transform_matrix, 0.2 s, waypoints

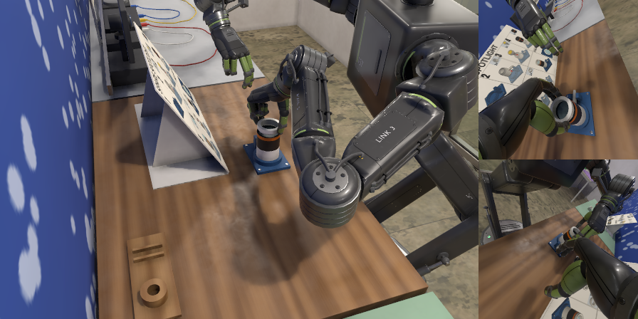R 395 -179 143, 0 0 -100, -53 85 0, 76, tips 14 1 124, 23 92 125, 6 93 125, -10 40 66, -22 39 59. L 331 22 116, 0 0 -100, -63 77 0, 52, tips 15 -12 124, 23 -79 126, 6 -79 125, -10 -42 56, -22 -42 51. Base. Camera 464 843 658, -6 -78 -62, -100 8 0
right matrix: -0.850 -0.527 -0.001 0.395 -0.527 0.850 0.004 -0.179 -0.001 0.004 -1.000 0.143; gripper: 0.076; thumb: 0.014 0.001 0.124; index: 0.023 0.092 0.125; middle: 0.006 0.093 0.125; ring: -0.010 0.040 0.066; little: -0.022 0.039 0.059
left matrix: -0.775 -0.632 0.002 0.331 -0.632 0.775 -0.002 0.022 0.000 -0.003 -1.000 0.116; gripper: 0.052; thumb: 0.015 -0.012 0.124; index: 0.023 -0.079 0.126; middle: 0.006 -0.079 0.125; ring: -0.010 -0.042 0.056; little: -0.022 -0.042 0.051
base: 0.000 0.000 0.000

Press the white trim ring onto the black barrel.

right matrix: -0.850 -0.527 -0.001 0.395 -0.527 0.850 0.003 -0.179 -0.001 0.003 -1.000 0.143; thumb: 0.015 0.001 0.124; index: 0.023 0.093 0.125; middle: 0.006 0.094 0.125; ring: -0.010 0.041 0.065; little: -0.021 0.039 0.059
left matrix: -0.774 -0.633 0.002 0.331 -0.633 0.774 -0.002 0.022 0.000 -0.002 -1.000 0.116; gripper: 0.038; thumb: 0.015 -0.030 0.122; index: 0.022 -0.069 0.125; middle: 0.006 -0.070 0.123; ring: -0.010 -0.043 0.056; little: -0.021 -0.042 0.051
